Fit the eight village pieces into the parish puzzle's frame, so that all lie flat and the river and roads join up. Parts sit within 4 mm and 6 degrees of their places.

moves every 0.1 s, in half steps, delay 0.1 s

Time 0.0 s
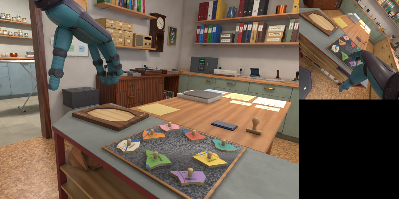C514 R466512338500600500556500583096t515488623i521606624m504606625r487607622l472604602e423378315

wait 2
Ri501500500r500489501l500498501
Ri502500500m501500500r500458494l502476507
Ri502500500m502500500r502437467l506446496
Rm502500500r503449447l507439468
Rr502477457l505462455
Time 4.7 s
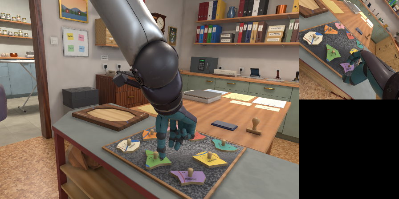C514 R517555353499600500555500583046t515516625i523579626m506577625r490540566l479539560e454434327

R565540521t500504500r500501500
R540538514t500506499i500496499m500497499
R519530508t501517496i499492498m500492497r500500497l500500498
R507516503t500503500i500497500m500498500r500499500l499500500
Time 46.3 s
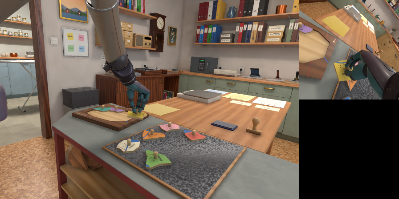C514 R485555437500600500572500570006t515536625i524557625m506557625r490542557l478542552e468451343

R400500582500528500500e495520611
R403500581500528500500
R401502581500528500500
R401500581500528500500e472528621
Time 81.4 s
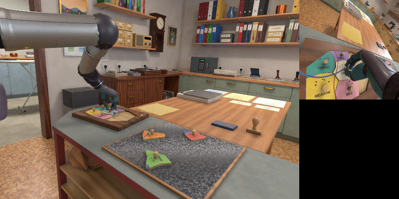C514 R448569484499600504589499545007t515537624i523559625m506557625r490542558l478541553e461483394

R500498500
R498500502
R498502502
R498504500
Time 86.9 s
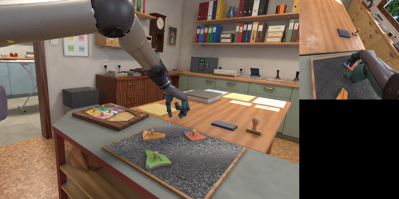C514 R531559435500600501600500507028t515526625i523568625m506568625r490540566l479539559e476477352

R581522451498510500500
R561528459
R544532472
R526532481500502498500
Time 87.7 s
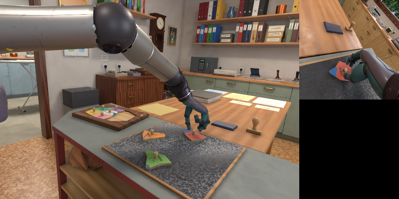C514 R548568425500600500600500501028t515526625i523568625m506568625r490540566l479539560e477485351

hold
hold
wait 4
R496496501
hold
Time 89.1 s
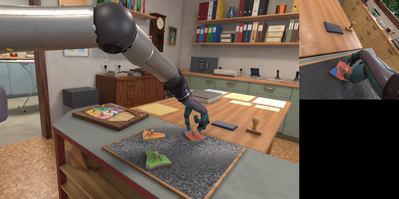C514 R548568426500600500600500501028t515526625i523568625m506568625r490540566l479539560e477485351

R497512495t500503500i500496500m500496500r500500501l500501500
R496512497t500503500i500499500m500499500r499500500
R496510499t500505499i500498500m500498500r500501498l500500498
Rt500501500i500499500m500499500r500501500l500499500
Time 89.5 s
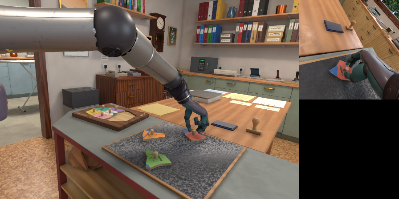C514 R548571425500600500600500501020t515531624i523565625m506566625r490540566l478540559e477488351

Rt500503499i500497499m500497499r500500499l501500499
Rt500496501i501500500m500499501r500500502l500500501
Rt500499500i501500500m500501500r500499501l500500501
Rt500503499i500499500m500499500r500500499l500500499
Rt500501500i499501500m500499500r500499500l500500501
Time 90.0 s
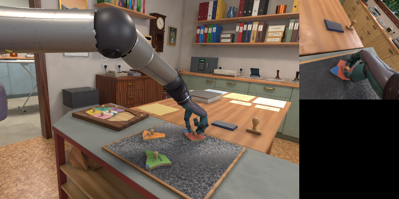C514 R548571425500600500600500501015t515533623i524563625m506564625r490540565l478539558e477488351

Rt500504499i499499499m500497499r500500499l501500499
Rt500504499i499498499m500497499r500500497l501500497
Ri500498500r500500497l501500497
Rr500500497l501500497
Ri500499500r500500497l500500498
Rt500502500m500499500l500500498
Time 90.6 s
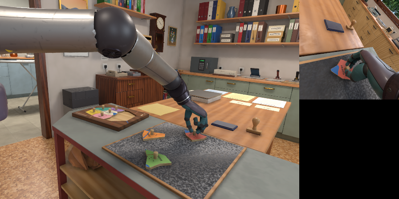C514 R547571425500600500600500501010t515537623i523562625m506561624r490540562l479539556e477488351

Rr500500497l500501498
Rt500500501r500501498
Rt500499501m500500501l500501499
Ri500499500r499502500l500501500
Rt500502499m500499500
Ri500498500
Rm500498499
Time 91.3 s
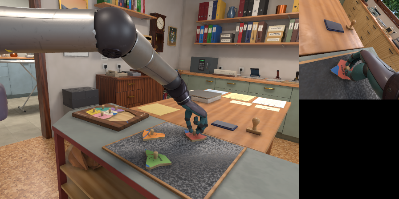C514 R548571425500600500600500501009t515537623i523561625m506560624r490542559l478541553e477488351

hold
Rm500499500
hold
Rt500502500
hold
Rr500500499
Rt500503499i500498500m500498500
hold
Rt500504499m500498499l500500499
Ri500497499m500498499r500501499
Rt500503499m500499499
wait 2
Rt501504499
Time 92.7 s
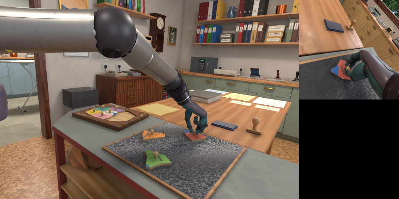C514 R548571425500600500600500501007t515537623i524559625m506559624r490542558l478541552e477488351

hold
Rm500498500
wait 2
R498490500t501505499m500498499
R496480499i499497499r500500499
R491464504500498500500
R482452511500494500500i499496499
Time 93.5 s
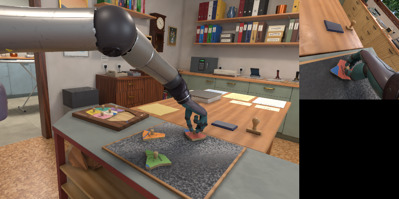C514 R547570425500600500600500501007t516537624i524560625m506558625r490542557l478541552e477487351

R469446523500484500500t500505498l500501499
R457446530500472500500e498470481
R448456539500462500500t501506498m500498499
R443464542500458500500
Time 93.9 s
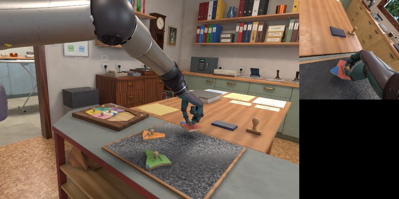C514 R542561429500600500599500512006t515537623i524559625m506558625r490542557l478542551e477481349

R438470545500456500500
R436476545500456500500i499496499r500501499e499488485
R434482544500454500500
R434484546502454500500
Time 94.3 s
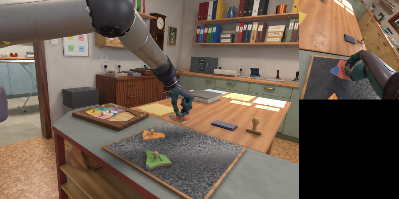C514 R532557437500600500593500537006t516538623i524559625m506558625r490543556l478542551e476478346

R436486547500454500500
R438488547500456500500e502504502
R437490549500456500500
R436492549502456502500
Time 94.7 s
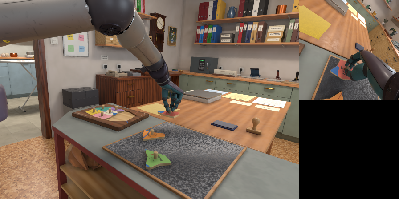C514 R522555445501600499580500560006t516538623i523559625m506558625r490543556l478542551e476477345

R434492546502454500500e503514507
R434492546502454500500
R434494544500454500500
R434498544500456500500e501522515
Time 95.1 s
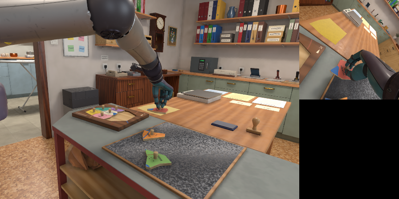C514 R509554454500600500558500582006t516538623i523559625m506558624r490543556l478542551e477479346

R434498546500456500500
R434500546500456500500
R436500547500454500500
R436504545500454502500e501538527
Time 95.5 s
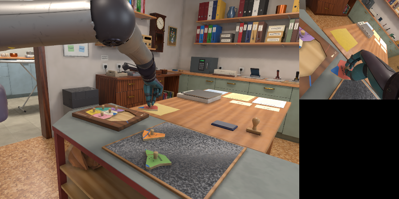C514 R500554461501600500538500593006t516538623i523559625m506558624r490543556l478542551e477482349

R434506546500454502500
R434504546502456500500
R434506546502456500500e496540540
R434508544502456500500i499495498
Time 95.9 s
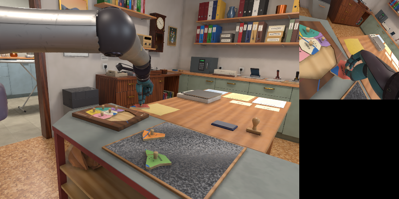C514 R489555469500600500511500599006t516538623i523559625m506558624r490543556l478542551e477487354

R436508545500456500500
R439510543500458500500
R441514543500466500500e488534553
R441522541500474500500
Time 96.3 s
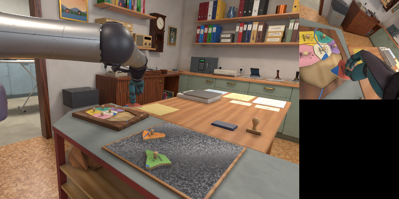C514 R478557477500600500486500599006t516537623i523559625m506558624r490543556l478542551e476493362

R446528536500484500500
R455534530
R470536521
R483534513
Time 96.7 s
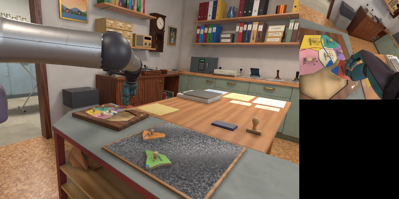C514 R470562483500600499477501597006t516537623i523559625m506558624r490543556l478542551e473497369

R493528505
R496522501
hold
hold
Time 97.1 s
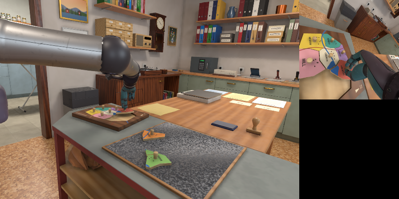C514 R468567485500600499477501597006t516537623i523559625m506558624r490543556l478542551e473500372

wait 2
R500500498
R500500498502500500500
R500504498502502500500
R498506498502502502500
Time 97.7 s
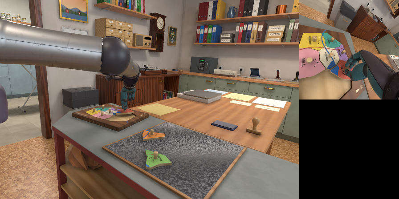C514 R468567485500600500477500597006t515537623i523559625m506558624r490543556l478542551e472500372

R498508498502502502500
R498508498
hold
R498504498
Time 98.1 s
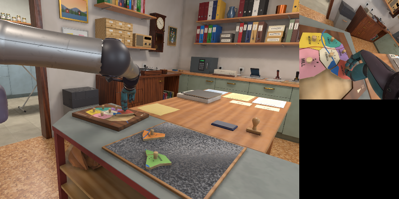C514 R468569485499600501478499598006t515537623i523559625m506558624r490543556l478542551e473501371

hold
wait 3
R498498500
R498498502
R497500504500498500500
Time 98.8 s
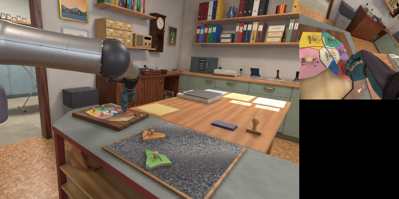C514 R468569485499600501478499598006t515537623i523559625m506558624r490543556l478542551e472502371

R497502504
hold
R500502500
hold
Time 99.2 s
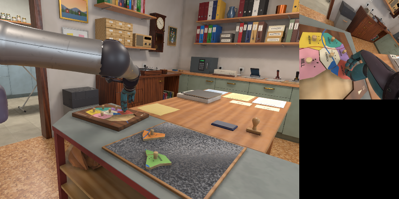C514 R468570485499600501477499597006t516537623i523559625m506558624r490543556l478542551e472502372

hold
R500500500
hold
hold
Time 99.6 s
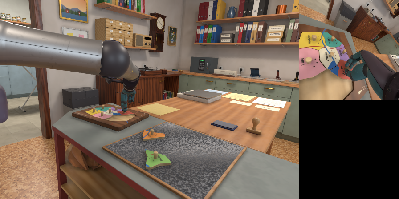C514 R468570486499600501477499597006t516537623i523559625m506558624r490543556l478542551e472502372

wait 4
R500498498
hold
hold
Rt500503499i500497499m500499500
Rt500499500i500499500m500499500
Rt500498500i500502500m500502500
Rt500497500i500503500m500503500
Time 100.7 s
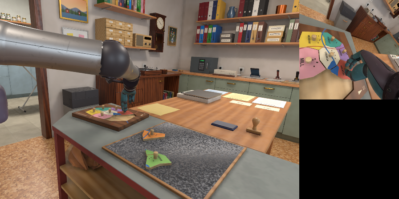C514 R468570486499600501477499597008t515536624i524559625m506558625r490543556l478542551e472502372

hold
Rt500499500
Rt500494500i500504500m500506500r500498503l501498503
Rt500493500i500505500r500499503l500499503
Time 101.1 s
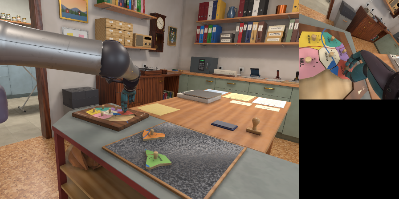C514 R468570486499600501477499597015t515533624i524563625m506562625r490543557l478542552e472502372

Rt500494501r500498507l500499504
Ri500502501m500502501r500500504l500499502
Rr500500504l501498504
Rt500499500r500500502l501499504
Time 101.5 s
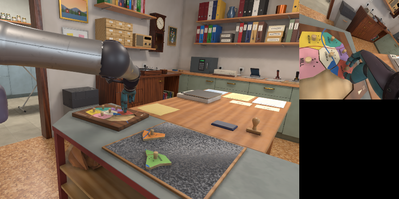C514 R468570486499600501477499597025t515527624i524567625m506567625r490541562l478540555e472502372

Rr500500502
hold
Rr500499501l500500501
Rr500499501
hold
R498492498r500500501
R499482496
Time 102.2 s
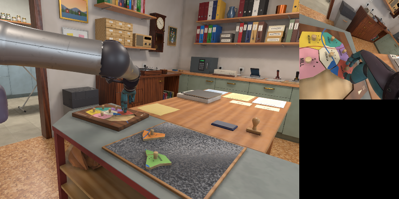C514 R468570486499600501477499597026t515526624i524567626m506567626r490540566l479539560e472502372

R503470486
R510460471500498500500i500501500m500501500
R517458446500494500500e516486448
R523460423500488500500
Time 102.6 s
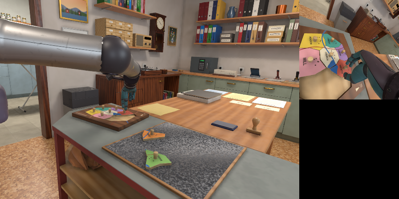C514 R469565483499600501477499597026t515526624i524567626m506567626r490541566l479539560e473500370

R531466404500484500500
R535470393500482500500e516502407
R538476387500482500500
R541484386500482500500
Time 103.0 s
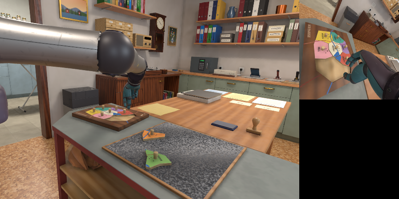C514 R475560467499600501468499595027t515526624i524568626m506568626r490541566l479539560e476498356

R541490386500482500500e501514409
R539492383498480500500t500499500
R539494383498480500500e492518413
R541494384498480500500
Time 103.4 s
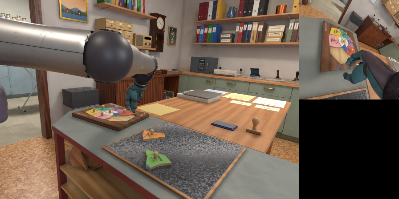C514 R482558447500600501458499591027t515526624i524568626m506568626r490541566l479539560e477500339

R541496386500480500500
R539496385500480502500e484510426
R537498385498480502500
R539498385498482500500e480510435
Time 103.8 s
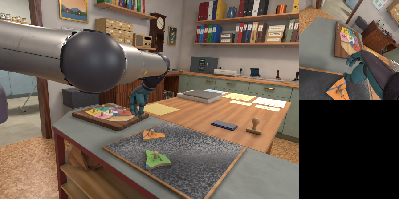C514 R490557425499600501446499584028t515525624i524568626m506568626r490541566l479539560e474502322

R541502386498482500500
R543504384500482500500
R543508384500480500500e481506449
R541508386498480500500
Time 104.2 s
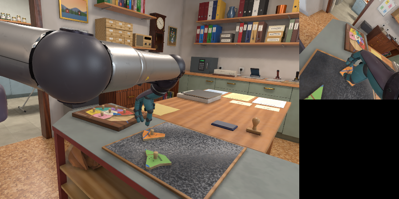C514 R497558405500600501437499578028t515525624i524568626m506568626r490541566l479539560e470504311

R536510389498482500500
R533510392498484500500e481504462
R531518402498486500500
R526526417500490500500
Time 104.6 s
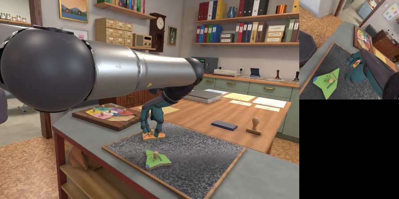C514 R503560389500600501431499572028t515525624i524568626m506568626r490541566l479539560e468504306

R518534438
R512536458
R507530477
R502524490
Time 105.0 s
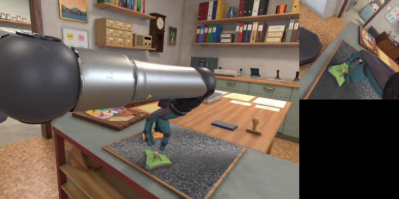C514 R507566379500600501428499570028t515525624i524568626m506568626r490541566l479539560e466506302

R498514498
hold
hold
hold
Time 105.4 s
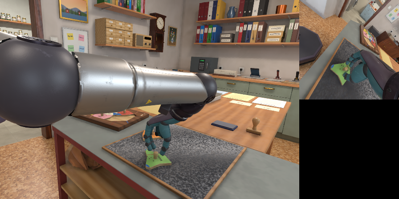C514 R507568378500600500428499570028t515525624i524568626m506568626r490541566l479539560e465507302

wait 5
R496500501
R494504501t500501500i500498500m500499500
R494510501t500505499i500496499m500497499r500500499l500500499e498512500
R494516501t500504500i500497500m500496500r500499500l501500500
R494514501t500503499i500498499m500498499
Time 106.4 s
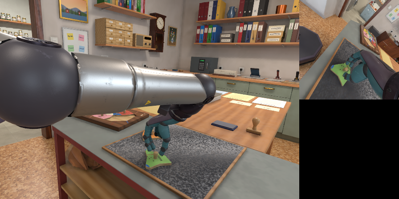C514 R506569378500600500428499570025t515527624i524566626m506567625r490541566l479539560e465508302

R496510499t500501500i500499500m500499500
Rt500502500i500498500m500498500r500500499
R498502500t501506499i499496499m500496499r500500497l500500498
Rt500501500i500499500m500499500r500501500l499500500
